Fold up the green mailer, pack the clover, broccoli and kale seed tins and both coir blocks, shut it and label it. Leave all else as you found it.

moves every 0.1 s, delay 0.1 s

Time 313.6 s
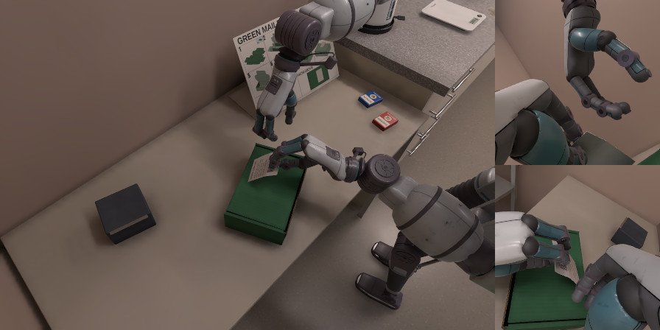C553 R526663403520598508427521435046t522525653i530591654m506591654e619600491 L524669376415552506550585481000t522448653i529431654m506434655e664675287

R493507487 L513517495e505492485
R494509487 L514518494e507492486
R493506487 L512514495
R493506487 L511513496
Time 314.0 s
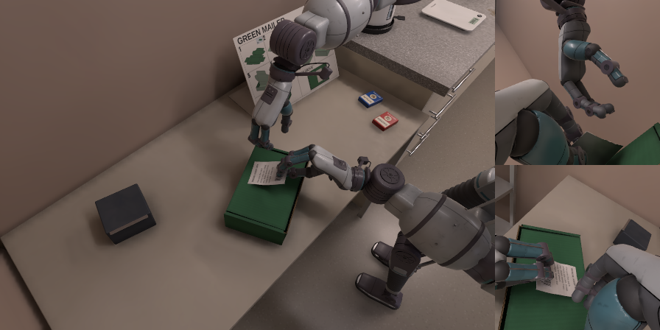C553 R523665398520598508427521435046t522525653i530591654m506591654e615601486 L529676374414551506550585481000t522448653i529431654m506434655e668672282

R493509487500501500500 L510513496
R493506489 L508509497
R496503492 L505506498
hold
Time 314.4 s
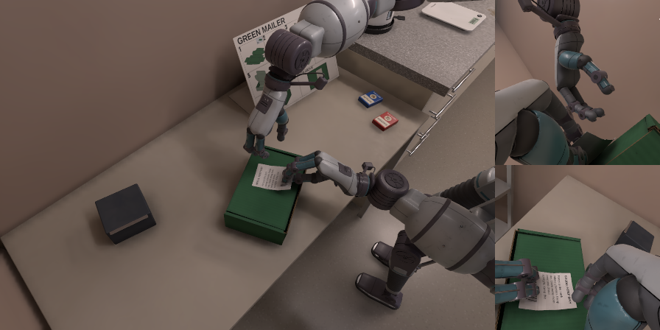C553 R520668393521597508426521436046t522525653i530591654m506591654e612603481 L533680372415552506550585481000t522448653i529431654m506434655e671670280

R500500500
hold
R500502499 L500500500500501500500t499492497m501505497
R499509494 L497500500500503500500
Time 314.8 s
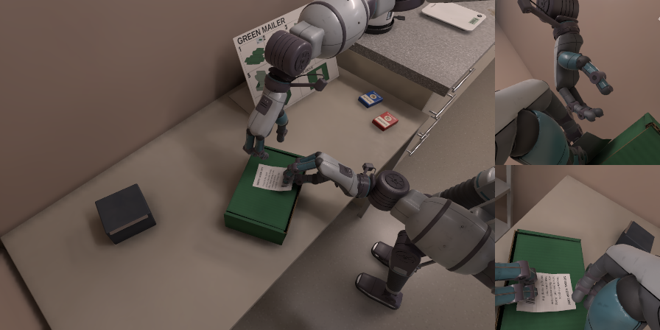C553 R520668393520598508426521436046t522525653i530591654m506591654e612603480 L533681372415552506550585481000t522448653i529431654m506434655e671669280

R498515490500499500500 L495499499500504500500
R498513491e496504493 L493499499500505500500
L494499499501505500500t499495498i500504498m500504498
hold
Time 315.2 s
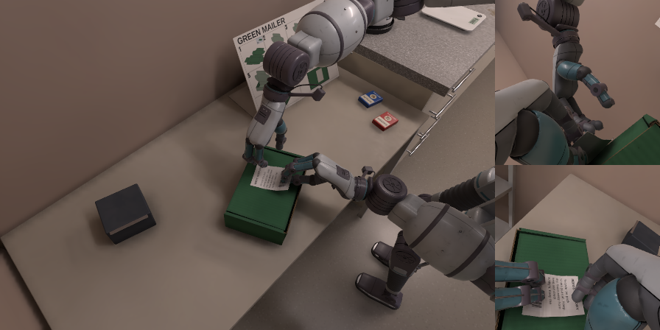C553 R519673389521597509427521435046t522525653i530591654m506591654e611605477 L531680372415552511548585478000t522449653i529431654m506434654e668668276

L500499501500501500500
Li500504499
L500500500
hold
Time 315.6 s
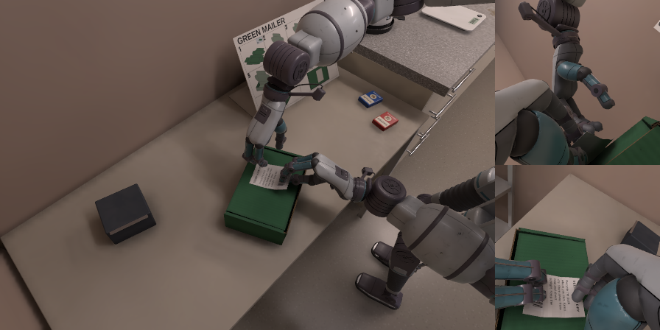C553 R520673390520598508427521435046t522525653i530591654m506591654e611605477 L531680373415552513548585477000t521449653i529431654m506434654e667668275

hold
hold
L499500500
hold
hold
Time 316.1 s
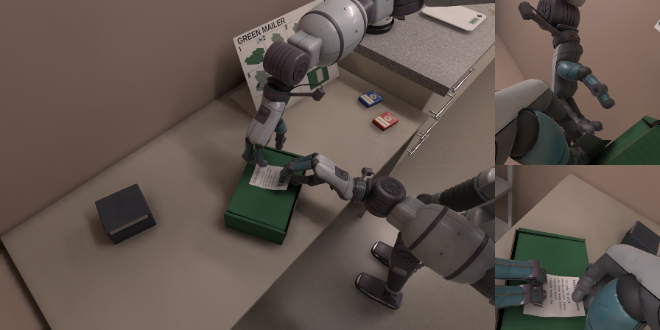C553 R519673389520598508427521435046t522525653i530591654m506591654e611605477 L531680373415552513548585477000t521449653i529431654m506434654e667668274

hold
R498506491
R497512484500501500500
R498516484 L500501499
